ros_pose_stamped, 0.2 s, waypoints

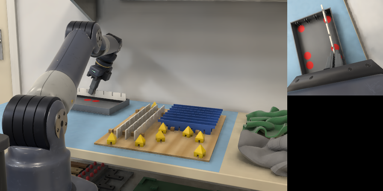R 722 210 848, 4 42 -91, 100 -8 1, 3. Base. Camera -534 -448 1171, 92 31 -23, 33 -94 2
pose: {position: {x: 0.7222, y: 0.2102, z: 0.8485}, orientation: {x: -0.715, y: -0.664, z: -0.161, w: 0.145}}
gripper: {position: 0.0032}
base: {forward: 0.0000, left: 0.0000, turn_left: 0.000}

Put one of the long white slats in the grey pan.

pose: {position: {x: 0.7233, y: 0.2099, z: 0.8464}, orientation: {x: -0.716, y: -0.664, z: -0.160, w: 0.145}}
gripper: {position: 0.0000}
base: {forward: -0.0001, left: 0.0000, turn_left: 0.000}
